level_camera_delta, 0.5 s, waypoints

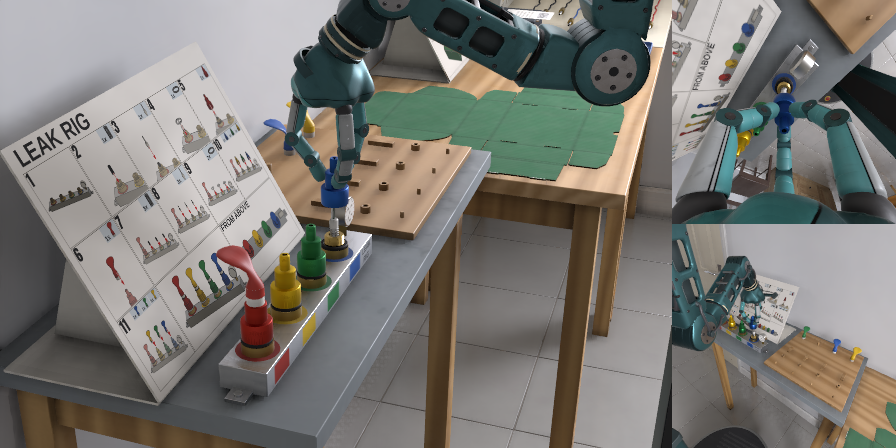R -5 473 1140, 0 100 -1, 98 0 -20, 17, tips 0 -15 152, 14 8 152, -16 9 152. Base. Camera 605, 0 43 90, 100 0 0

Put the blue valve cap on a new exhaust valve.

R500532501500500500485t500510495i487497494m519494490 B501500500
